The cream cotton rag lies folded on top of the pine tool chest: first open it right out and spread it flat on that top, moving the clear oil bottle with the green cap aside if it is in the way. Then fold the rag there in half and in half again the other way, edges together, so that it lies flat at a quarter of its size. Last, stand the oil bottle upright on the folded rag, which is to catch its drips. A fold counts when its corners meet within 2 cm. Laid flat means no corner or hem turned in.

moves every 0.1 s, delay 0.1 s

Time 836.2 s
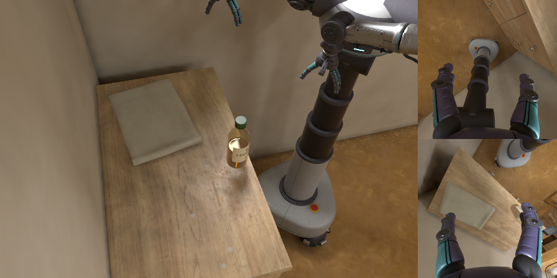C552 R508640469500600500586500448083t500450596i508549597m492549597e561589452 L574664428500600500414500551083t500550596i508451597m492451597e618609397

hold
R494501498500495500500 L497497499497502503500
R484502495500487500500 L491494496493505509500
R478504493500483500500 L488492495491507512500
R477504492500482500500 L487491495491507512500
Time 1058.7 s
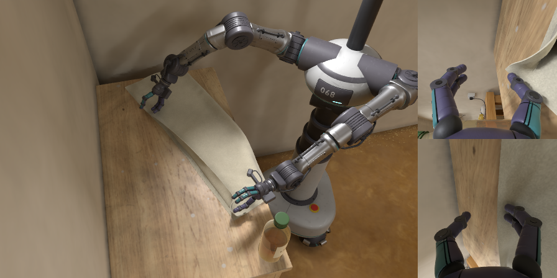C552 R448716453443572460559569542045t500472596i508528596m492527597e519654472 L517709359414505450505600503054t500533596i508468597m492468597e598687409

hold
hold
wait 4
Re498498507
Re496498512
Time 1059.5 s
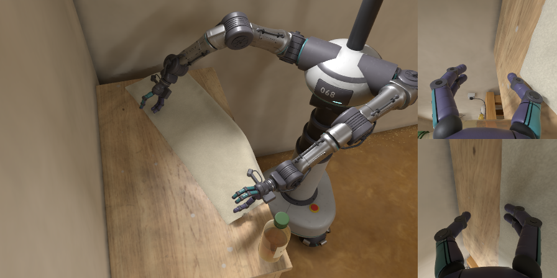C552 R448716453443572460559569542045t500472596i508528596m492527597e519654472 L517709359414505450505600503054t500533596i508468597m492468597e598687409

R501497497t500497500i500503500m500503500 L504499501t500502500i500498500m500498500
R504491488t500494500i500506500m500506500e501498499 L514497503t500503500i500497500m500497500e508471489
R506486481501499500500t500491500i500509500m500509500e509493488 L523494505501500500500e514461486
R507485480502498502500t500489500i500511500m500511500e512493481 L525492507503500501500
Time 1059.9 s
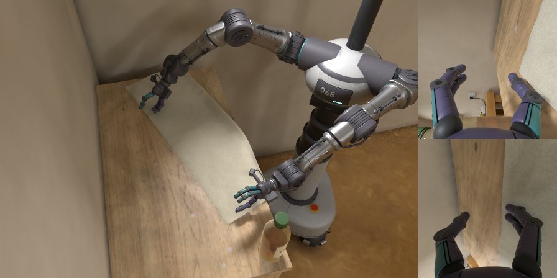C552 R449714450443572460559569542050t500469596i508530597m492530597e519653475 L520709360414506450505600503057t500535596i508466597m492466597e600682407

R509488479504496504500t500489500i500511500m500512500e512493484 L525495506506499501500
R511491480506494506500t500490500i500511500m500512500 L523497505510497501500
R512496483509491509500t500493501i500509500m500509500 L519498504514496503500
R512499486510490510500t500494500i500506500 L516499502516496503500
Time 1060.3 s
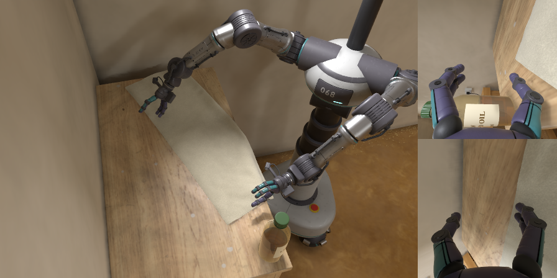C552 R453709441442571461552570549077t500456596i508543597m492544597e524649468 L530706362415509448503599512059t500536596i508465597m492465597e606667403

R512502488511489510500m500502500 L514500502517496503500
R513502488511489510500 L514500501517496503500
R513501487511489510500 L514500501517496503500
R512500486511489511500 L514500502517496504500
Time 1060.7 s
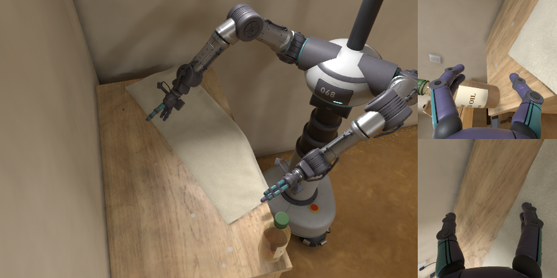C552 R458709435437568463532566568083t500450596i508550597m492549597e524647474 L537706363417518447497593537059t500536596i508465597m492465597e612662400

R512501486511489511500 L514501501518496504500
R513501487510489511500 L514500501518495503500
R513501488510489511500 L514500501517495503500
R512501488511490510500 L513500501517496503500
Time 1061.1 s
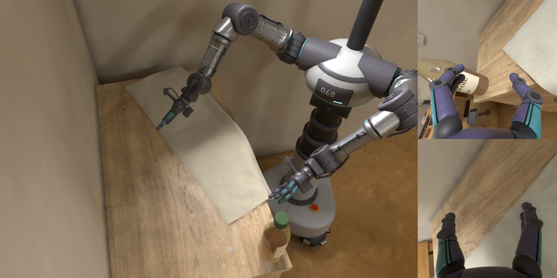C552 R464710429432563463509557582083t500450596i508549597m492549597e521648479 L544707364420528447489579560059t500536596i508465597m492465597e618658398

R512502487511490510500e503501491 L514500501517496503500
R513502487511489511500 L514500501517496503500
R512501488511489511500 L513500502517496503500
R513501487511489510500 L514500501517496503500
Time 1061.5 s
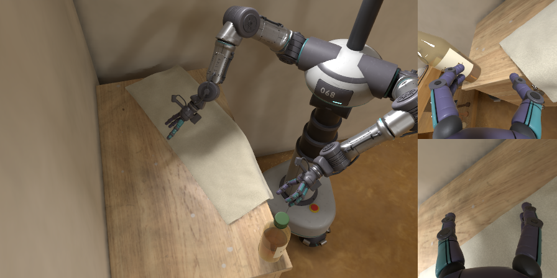C552 R469710424428558462486542590083t500450596i508549597m492549597e523648475 L550707364422538451481560577059t500536596i508465597m492465597e625656396

R513502487510490510500 L514500500517496504500
R512502487510490510500 L514501501518496504500
R512501487511489510500 L514501501518496503500
R512501487511489511500 L514500501517496503500
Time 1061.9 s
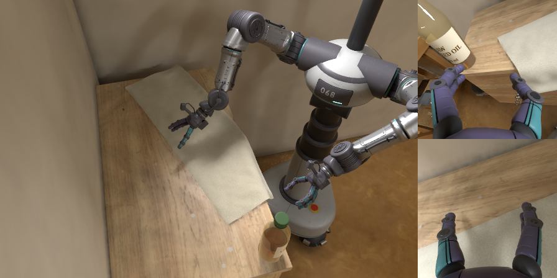C552 R474711418426553459466523591083t500450596i508549597m492549597e526648468 L556708365422546457473536589059t500536596i508465597m492465597e633655393

R513502487511489511500 L514500501517495503500
R514502485510490510500 L512500501515496503500
R515502480508492508500 L507500500508498501500
R517502473506494505500e516505477
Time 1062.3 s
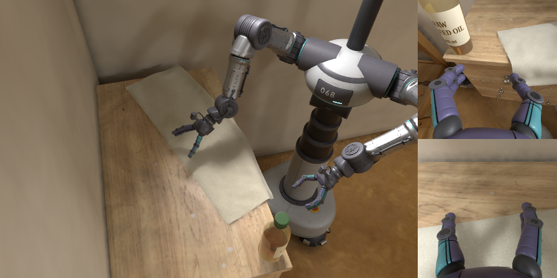C552 R480712411425548455449501586083t500450596i508549597m492549597e530648461 L562708365422552465466511593059t500536596i508465597m492465597e640655392

R521503465504497503500e520509472 L500500500500500500500
R524504458e525514469
R526504455e527518470
R526505454e525522473
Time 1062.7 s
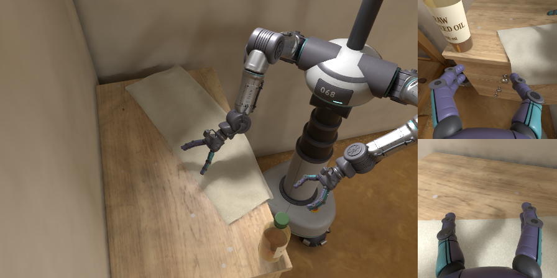C552 R489713396424547454445493583083t500450596i508549597m492549597e539652449 L562708365422553466465510593059t500536596i508465597m492465597e640654392

R524505456e519526477 L500499501
R522506459e512529482
R517508465
R511508473
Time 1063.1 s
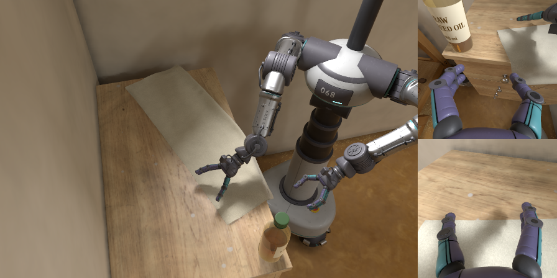C552 R500716376425547454445493583083t500450596i508549597m492549597e548664439 L562708365422553466465510593059t500536596i508465597m492465597e640654392

R505505486
hold
hold
R500506501
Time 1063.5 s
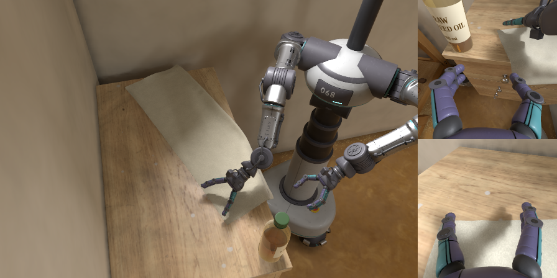C552 R503718369425547454445493583083t500450596i508549597m492549597e549672436 L562708365422553466465510593059t500536596i508465597m492465597e640654392

R500512501
R499511500
R500507500
R501503501
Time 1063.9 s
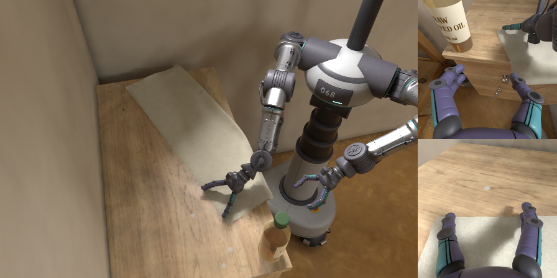C552 R503722369425547454445493583083t500450596i508549597m492549597e549675435 L562708365422553466465510593059t500536596i508465597m492465597e640654392

R502501502500499500500
R505501503500498500500
R507501505500497500500
R508501506
